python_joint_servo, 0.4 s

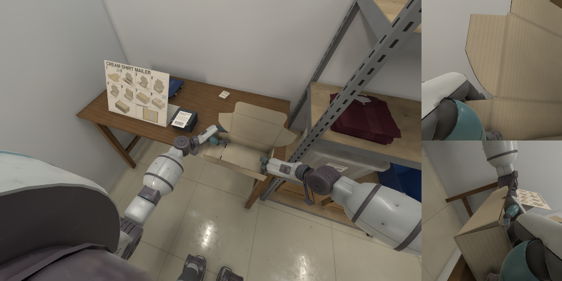R joints 47 57 -78 110 62 -13 -56, 559 -120 41, 61 16 -78, -8 99 14, 3, tips 22 52 151, 30 75 153, 7 75 154. L joints 10 14 -4 84 101 -42 -51, 645 116 28, 28 -80 -53, -82 9 -57, 0, tips 27 -53 150, 29 -77 154, 6 -67 152. Torso joints 565. Base. Camera 102 24 756, 56 20 -81, 33 -94 0
right.servo_j([0.825, 0.994, -1.364, 1.912, 1.081, -0.233, -0.982])
right.gripper.move(0.003)
right.move_thumb(0.022, 0.052, 0.151)
right.move_index(0.030, 0.075, 0.153)
right.move_middle(0.007, 0.075, 0.154)
left.servo_j([0.172, 0.240, -0.062, 1.474, 1.765, -0.729, -0.898])
left.gripper.move(0.000)
left.move_thumb(0.027, -0.053, 0.150)
left.move_index(0.029, -0.077, 0.154)
left.move_middle(0.006, -0.067, 0.152)
torso.move(0.565)
base.move(0.000, 0.000, 0.000)

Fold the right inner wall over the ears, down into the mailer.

right.servo_j([0.795, 0.984, -1.324, 1.920, 1.015, -0.280, -0.941])
right.gripper.move(0.000)
right.move_thumb(0.024, 0.065, 0.146)
right.move_index(0.029, 0.068, 0.150)
right.move_middle(0.007, 0.067, 0.150)
left.servo_j([0.182, 0.337, -0.004, 1.483, 1.819, -0.802, -0.864])
left.gripper.move(0.010)
left.move_thumb(0.025, -0.045, 0.151)
left.move_index(0.029, -0.083, 0.154)
left.move_middle(0.006, -0.075, 0.153)
